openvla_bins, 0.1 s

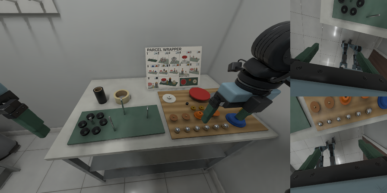R 249 67 308, 0 75 66, 100 -5 7, 110. L -280 77 203, 0 75 66, 100 -5 6, 110. Base. Head -5 41. Camera 456, 0 -75 -66

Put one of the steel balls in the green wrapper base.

128 128 128 128 128 128 255 128 128 128 128 128 128 255 139 140 128 128 128
